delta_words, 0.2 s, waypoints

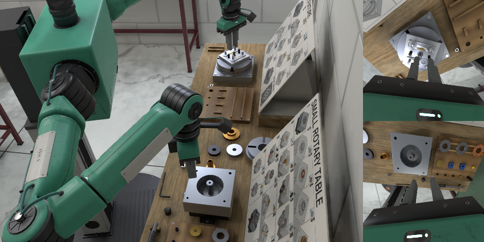R -59 702 601, 0 100 0, 7 0 -100, 30. L 109 771 1268, 1 100 0, -80 0 -60, 19. Base. Camera 906, -8 67 74, 99 12 0

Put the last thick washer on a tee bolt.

R right 0 open 1 L right 11 down 6 away 32 cw 4 close 19 B500500500
